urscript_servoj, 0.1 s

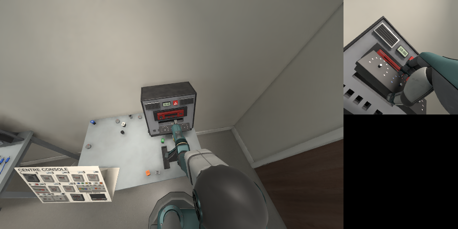R joints -99 39 124 -58 -1, -43 591 249, -8 62 -78, -13 77 62, 44, tips 15 16 125, 21 75 125, 4 75 126. Torso joints 707. Base. Head 90 55. Camera -60 246 888, 0 58 -82, 100 0 0
servoj([-1.7198, 0.6823, 2.1615, -1.0179, -0.0209])
rq_move(137)
set_thumb([0.015, 0.016, 0.125])
set_index([0.021, 0.075, 0.125])
set_middle([0.004, 0.075, 0.126])
set_torso([0.707])
set_base([0.000, 0.000, 0.0000])
set_head([1.5680, 0.9540])

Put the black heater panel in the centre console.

servoj([-1.7217, 0.8482, 2.1260, -1.3075, -0.0187])
rq_move(176)
set_thumb([0.016, 0.039, 0.120])
set_index([0.020, 0.061, 0.122])
set_middle([0.004, 0.066, 0.123])
set_head([1.5650, 0.9537])
